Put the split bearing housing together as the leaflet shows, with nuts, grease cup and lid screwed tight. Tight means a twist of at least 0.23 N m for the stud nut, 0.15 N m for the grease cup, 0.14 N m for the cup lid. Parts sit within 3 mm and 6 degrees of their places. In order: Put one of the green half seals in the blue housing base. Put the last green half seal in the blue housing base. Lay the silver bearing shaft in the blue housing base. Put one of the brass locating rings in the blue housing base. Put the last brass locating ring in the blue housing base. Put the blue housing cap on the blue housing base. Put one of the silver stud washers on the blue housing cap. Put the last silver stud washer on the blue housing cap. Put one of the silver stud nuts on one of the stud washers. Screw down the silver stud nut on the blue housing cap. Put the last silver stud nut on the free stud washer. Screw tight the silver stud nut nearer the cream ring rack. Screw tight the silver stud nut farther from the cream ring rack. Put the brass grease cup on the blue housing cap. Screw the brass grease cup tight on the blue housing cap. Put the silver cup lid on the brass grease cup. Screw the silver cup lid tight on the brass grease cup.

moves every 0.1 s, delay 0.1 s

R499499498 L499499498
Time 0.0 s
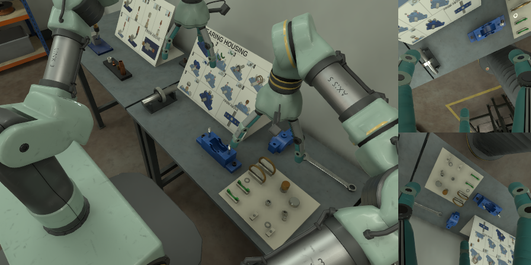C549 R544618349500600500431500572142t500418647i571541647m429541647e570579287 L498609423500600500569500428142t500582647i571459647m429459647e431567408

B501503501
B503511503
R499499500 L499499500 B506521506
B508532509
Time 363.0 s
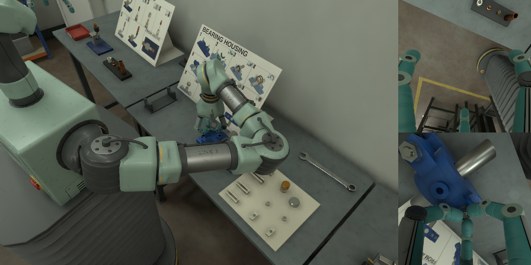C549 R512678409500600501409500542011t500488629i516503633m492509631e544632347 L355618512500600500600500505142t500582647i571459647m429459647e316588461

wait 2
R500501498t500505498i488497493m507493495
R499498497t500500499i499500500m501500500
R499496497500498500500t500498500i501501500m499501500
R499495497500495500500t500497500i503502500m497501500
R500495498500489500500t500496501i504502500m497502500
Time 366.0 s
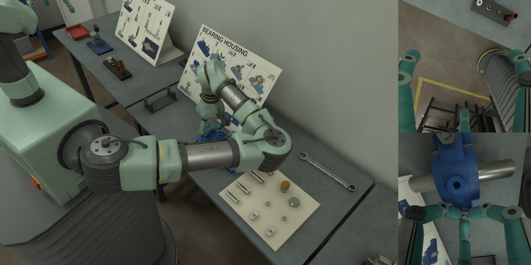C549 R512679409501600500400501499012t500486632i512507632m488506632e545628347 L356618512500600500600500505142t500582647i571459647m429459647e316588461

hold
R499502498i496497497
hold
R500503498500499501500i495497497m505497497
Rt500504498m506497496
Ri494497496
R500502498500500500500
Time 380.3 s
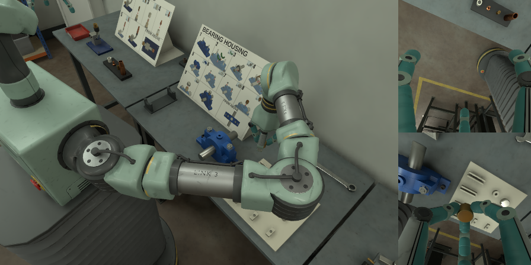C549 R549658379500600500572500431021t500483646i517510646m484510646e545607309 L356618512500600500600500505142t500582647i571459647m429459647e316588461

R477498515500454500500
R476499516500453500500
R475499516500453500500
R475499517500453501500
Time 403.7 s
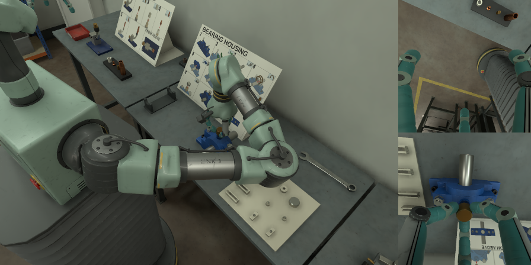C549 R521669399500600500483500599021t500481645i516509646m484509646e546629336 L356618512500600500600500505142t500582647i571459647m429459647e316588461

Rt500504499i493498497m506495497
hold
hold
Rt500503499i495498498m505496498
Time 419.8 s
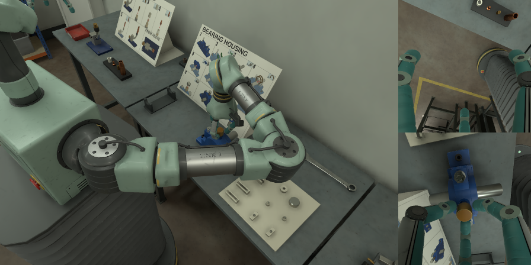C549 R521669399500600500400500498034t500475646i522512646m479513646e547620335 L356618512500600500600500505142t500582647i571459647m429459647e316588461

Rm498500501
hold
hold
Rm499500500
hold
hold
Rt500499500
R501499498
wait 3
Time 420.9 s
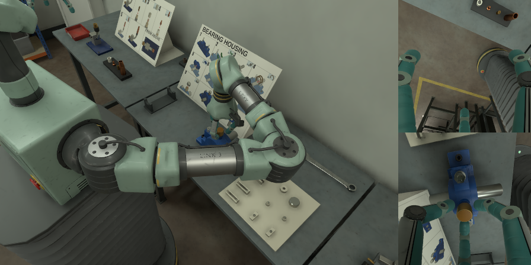C549 R521669399500600500400500498036t500474646i522512647m477513647e547620334 L356618512500600500600500505142t500582647i571459647m429459647e316588461

R502484496500498500500t500497500i503502500m498502500
R507470492500495500500t500495500i505503500m496502500
R520464482500488500500i504503500m496502500
R533470470500481500500
R545481460500476500500
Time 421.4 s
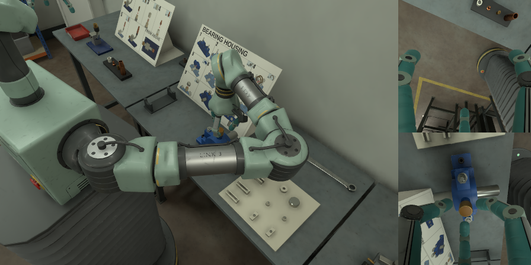C549 R524661397500600500400500491045t500469646i526515647m474515647e547614329 L356619512500600500600500505142t500582647i571459647m429459647e316588461

R550489454500473500500
R552495453500471500500
R552499454500470500500
R551500453500470500500
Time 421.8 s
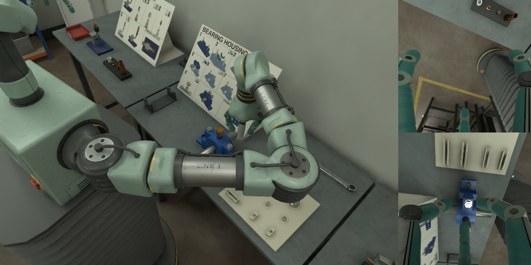C549 R540658383500600500407500462046t500469646i527516647m473515647e546610312 L356618512500600500600500505142t500582647i571459647m429459647e316588461

R551501452500470500500
R550504451500471500500
R550510451500472500500
R549519453500474499500
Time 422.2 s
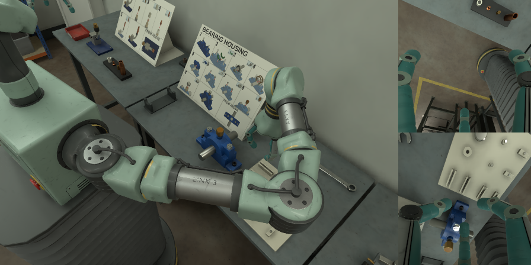C549 R554658370499600500422500438046t500469646i527516647m473515647e544610301 L356618512500600500600500505142t500582647i571459647m429459647e316588461

R547529456500477499500
R541538463500482499500
R534543469499486499500
R527542475499490499500
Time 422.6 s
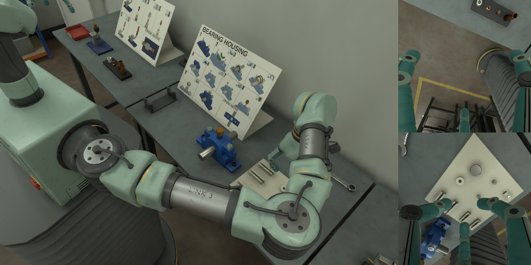C549 R571668355499600500442500418046t500469646i527516647m473515647e540614292 L356618512500600500600500505142t500582647i571459647m429459647e316587461

R522538479500492499500
R516530484500494499500
R512522488
R507513493500497500500
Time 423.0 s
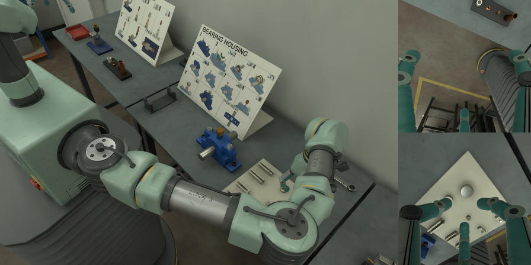C549 R578680349500600500450499414046t500469646i527516647m473515647e540617290 L356618512500600500600500505142t500582647i571459647m429459647e316587461

hold
hold
hold
hold
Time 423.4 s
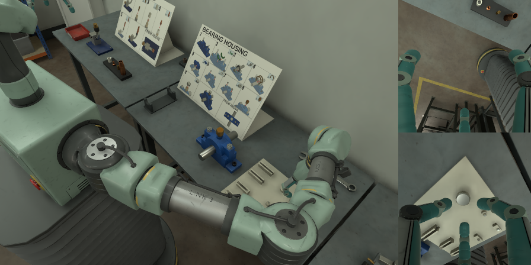C549 R580683348500600499451499413046t500469646i527516647m473515647e540617290 L356618512500600500600500505142t500582647i571459647m429459647e316587461

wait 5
R497511500
R497524500
R497531500
R498529500
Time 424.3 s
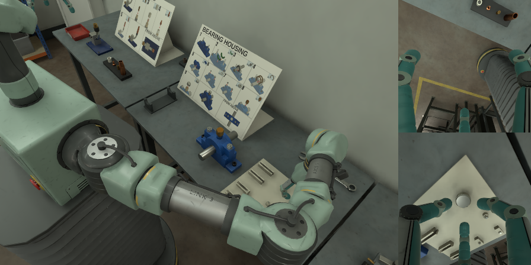C549 R579687348500600499451499413046t500469646i527516647m473515647e540618291 L356618512500600500600500505142t500582647i571459647m429459647e316587461

R499523501
R499516501
R499509501
R499504500
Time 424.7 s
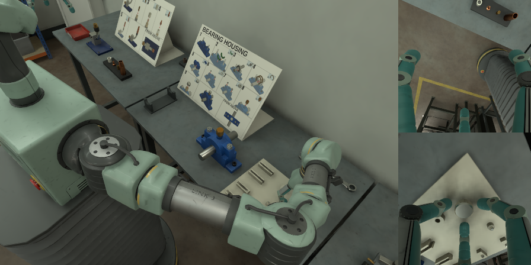C549 R579695349499600499451499413046t500469646i527516647m473515647e540620292 L356618512500600500600500505142t500582647i571459647m429459647e316587461

hold
hold
hold
Rt500503500i496498500m504498500
Rt500511500i491495500m509495500
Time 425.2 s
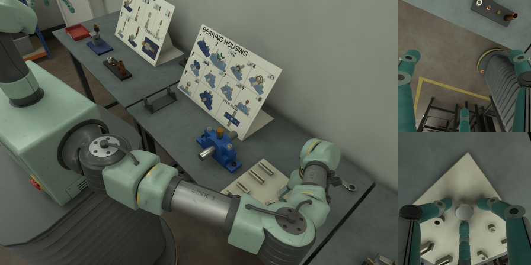C549 R579696349500600499451499413045t500469646i526515647m474515647e540620292 L356618512500600500600500505142t500582647i571459647m429459647e316587461

Rt500503500i496497499m504498499
Rt500506498i491495497m509495497
Rt500509497i488493495m512493495
Rt500509497
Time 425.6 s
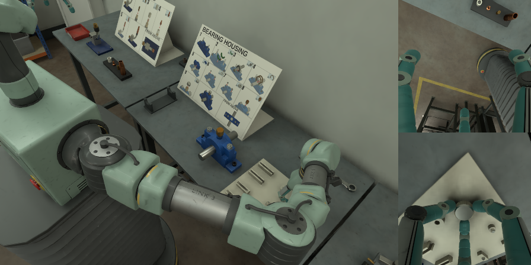C549 R579696349500600499451499413028t500477645i518511645m482510645e540620292 L356618512500600500600500505142t500582647i571459647m429459647e316587461

hold
hold
R499487499
R499475499
R499456499
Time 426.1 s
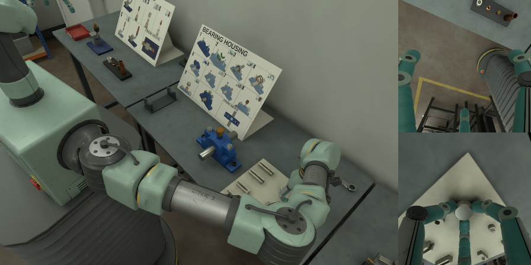C549 R579695348499600499451499413027t500477646i518511645m482510645e540620292 L356618512500600500600500505142t500582647i571459647m429459647e316587461

R499442499
R498431500
R495428501500497500500
R490431507500487500500
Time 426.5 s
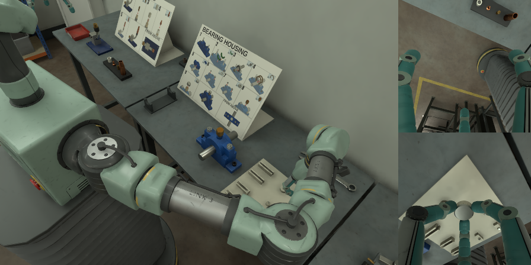C549 R579677348500600500452500413027t500477646i518511645m482510645e540616290 L356618512500600500600500505142t500582647i571459647m429459647e316587461

R484439513500475500500e503480510
R479454520500464500500
R475469523500457500500
R473482524500454500500
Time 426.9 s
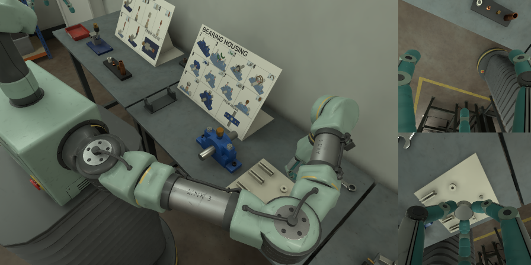C549 R575660352500600500471500404027t500477646i518511645m482510645e540611291 L356618512500600500600500505142t500582647i571459647m429459647e316587461

R471490524500453500500
R470494523500453500500
R470496524500453500500
R470498524500453500500
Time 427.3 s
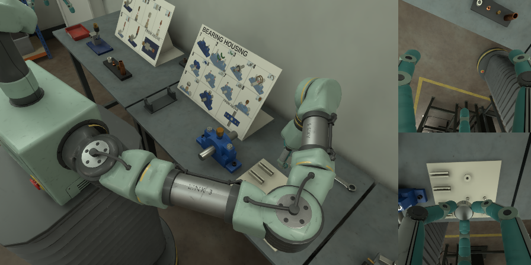C549 R565655361500600500528500404027t500477646i518511645m482510645e542608296 L356618512500600500600500505142t500582647i571459647m429459647e316587461

R471500524500453500500
R470500525500452501500
R470499525500452501500
R470498525500453501500
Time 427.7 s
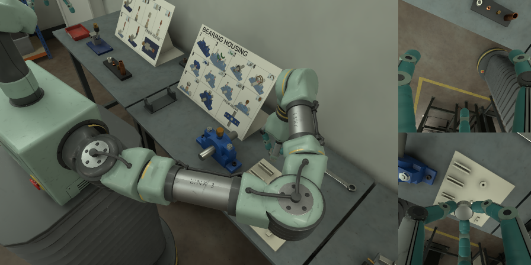C549 R556655369500600500572500431027t500477646i518511645m482510645e543607301 L356618512500600500600500505142t500582647i571459647m429459647e316587461

R472497524500453500500
R473497524500453500500
R473498524500453500500
R472499525501453500500
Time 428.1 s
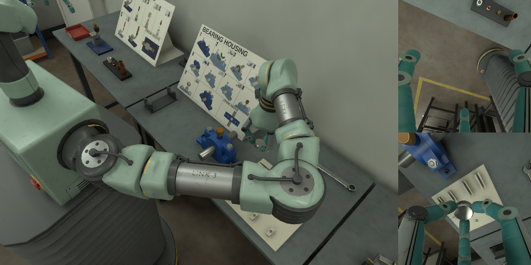C549 R547655377500600499597499476027t500477646i518511645m482510645e545604308 L356618512500600500600500505142t500582647i571459647m429459647e316587461

R470501526501453501500
R469501525500453501500i492494496e503489529
R469500524500453500500
R470499524500452500500
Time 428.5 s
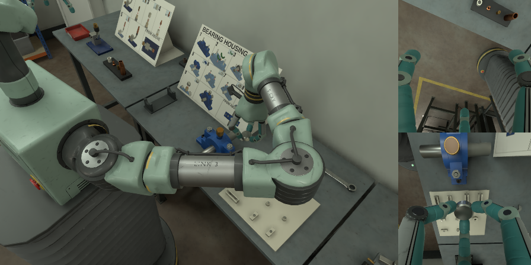C549 R538656385500600500596500528027t500477646i518510645m482510645e546601317 L356618512500600500600500505142t500582647i571459647m429459647e316587461

R470499524501452500500
R471500525500453501500
R472501525500453501500
R474506523500456500500
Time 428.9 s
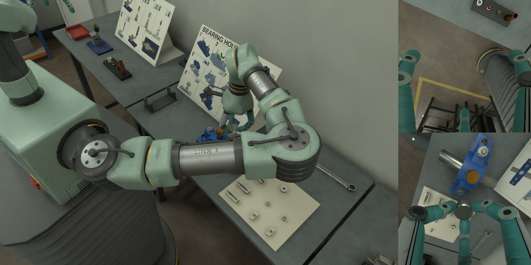C549 R528656393500600500569500573027t500477646i518510645m483510645e546598327 L356618512500600500600500505142t500582647i571459647m429459647e316587461

R475512519501460500500
R482516512501472500500
R489516506
R496511501
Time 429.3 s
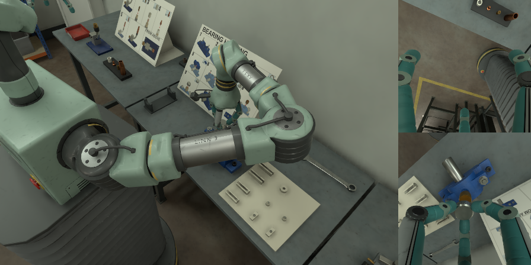C549 R521659399500600500537500593027t500477646i518510645m483510645e545598333 L356619512500600500600500505142t500582647i571459647m429459647e316587461

R499506499
hold
hold
hold
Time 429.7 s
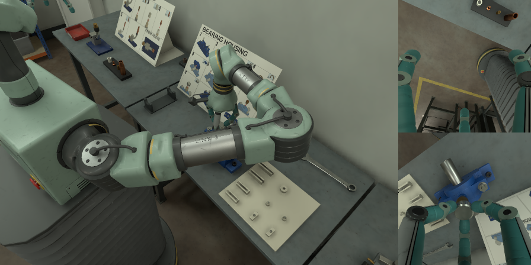C549 R520662400500600500532500595027t500477646i518510645m483510645e546600334 L356618512500600500600500505142t500582647i571459647m429459647e316587461

hold
hold
hold
R501499498
hold
R501499498
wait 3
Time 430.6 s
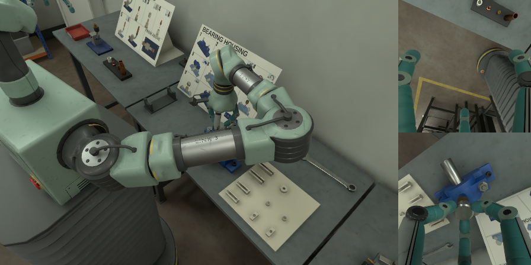C549 R521662400500600500532500595027t500477646i518510645m483510645e546600334 L356618512500600500600500505142t500582647i571459647m429459647e316587461

R501501499
R501503498
R502504498
R502505498
R501505498
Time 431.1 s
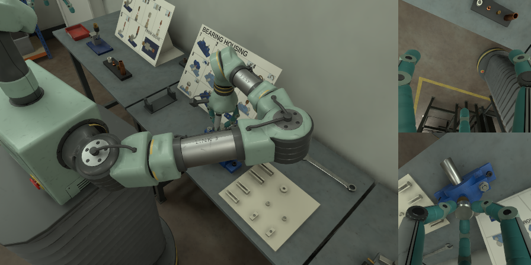C549 R521663400500600500532500595027t500477646i518510645m483510645e546601334 L356618512500600500600500505142t500582647i571459647m429459647e316587461

R501505499
R500504499
R500503499
Rm507496497
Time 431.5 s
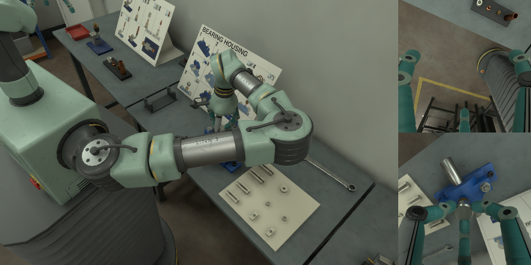C549 R521665400500600500532500595027t500477646i518510645m483510645e546601334 L356618512500600500600500505142t500582647i571459647m429459647e316587461

hold
hold
R500500499500522500500
R500500499500544500500
R500500499500562500500
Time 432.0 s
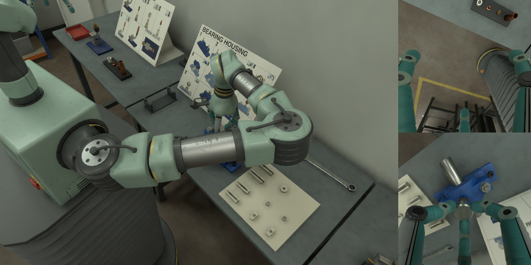C549 R521665400500600500541500591027t500477646i518510645m483510645e546602334 L356618512500600500600500505142t500582647i571459647m429459647e316587461

R499500499500569500500
R499500499500572500500
R499500499500573500500
R499500499500573500500m507494496
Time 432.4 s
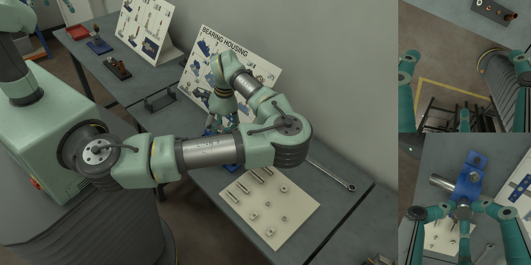C549 R521665399500600500592500540027t500477646i518510645m482511645e547606334 L356618512500600500600500505142t500582647i571459647m429459647e316587461

R499500499501573500500
R499500499501573499500
R499500499500573499500
R499500499500573500500
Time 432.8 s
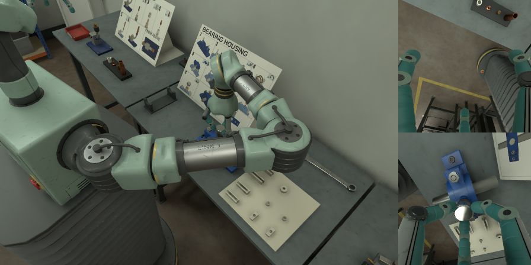C549 R521665399500600500593500463027t500477645i518510645m482510645e547609334 L356618512500600500600500505142t500582647i571459647m429459647e316587461

R499500500500573500500
R499500499500573500500
R499500499500573500500
R499500499500573500500
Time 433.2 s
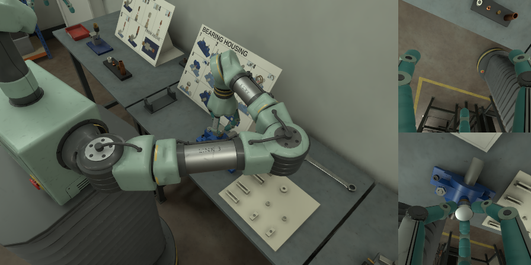C549 R521665399500600499539499408027t500478645i518511645m482511645e547613334 L356618512500600500600500505142t500582647i571459647m429459647e316587461

R499501500500574500500
R499500500500574499500
R499500500500573499500e499520506
R500500500500573500500
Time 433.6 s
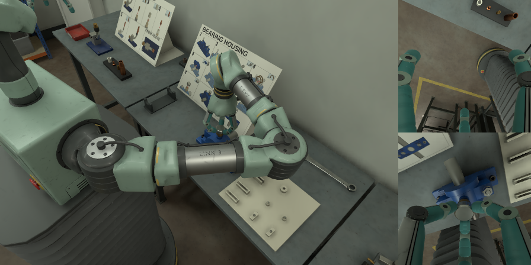C549 R521666399500600500461499408027t500478645i518511645m482511645e547618335 L356618512500600500600500505142t500582647i571459647m429459647e316587461

R500500500500573500500
R500500499500573500500
R500500499500573500500
R500500499500573500500e499512504
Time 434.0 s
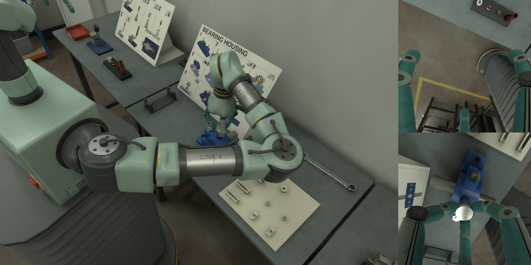C549 R521666399500600500407500463027t500478645i519511645m483511645e547624336 L355618512500600500600500505142t500582647i571459647m429459647e316587461

R501500499500573500500e500506501
R501500498500573500500e500503501
R501499498500573500500i490495496m506493497e500502501
R500500498500573500500e500501501
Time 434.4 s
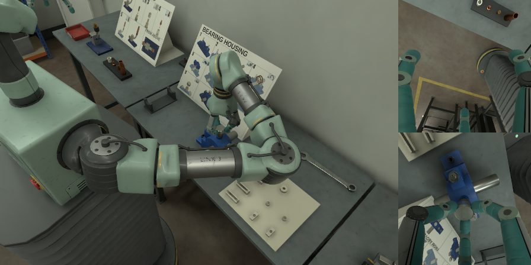C549 R521666399500600500405500532027t500478645i519510645m483511645e547626336 L355619512500600500600500505142t500582647i571459647m429459647e316588461

R500500497500573500500e499504501
R500500497500572500500
R500500498500569500500
R500500498500550500500
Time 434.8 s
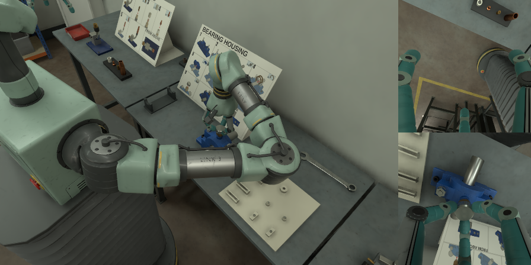C549 R521666399500600500466500594027t500478645i518511645m482510645e546628337 L356618512500600500600500505142t500582647i571459647m429459647e316587461

R500500498500529500500
hold
hold
hold
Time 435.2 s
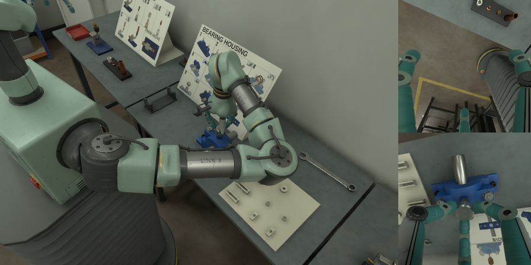C549 R521666399501600500500500600027t500478645i518511645m482510645e546629338 L356619512500600500600500505142t500582647i571459647m429459647e316587461

hold
R500500497t500503499i496497498m504497498
Rt500499500i499500500m501500500
R499500497500498501500t500498500i501501500m499501500
R499500497500497501500t500497500i502501500m497501500
R500500497500492500500t500497500i502501500
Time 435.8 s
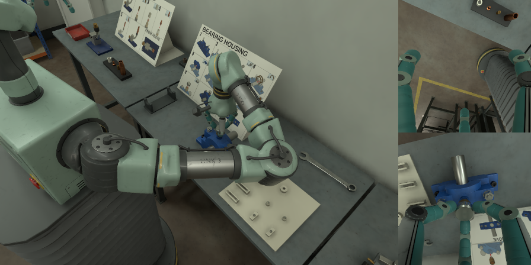C549 R521666399500600500499500600031t500476645i519513646m480512646e546629337 L356618512500600500600500505142t500582647i571459647m429459647e316587461

R500500498500485500500t500499500
R500499499500467500500i501500500
R500499499500449500500
R500499499500435500500
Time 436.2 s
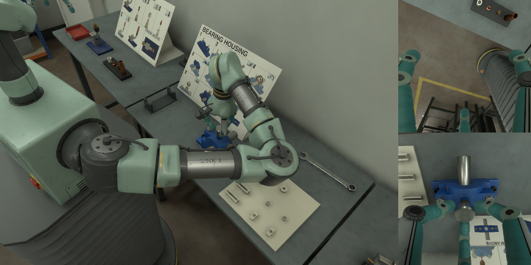C549 R521666399500600500470500596034t500475645i521513646m478512646e546627337 L356618512500600500600500505142t500582647i571459647m429459647e316587461

R501499499501429500500
R500499499500427500500
R500499499500426501500i502501500m499501500
R500498499500426500500t500498501i503501501m498501501
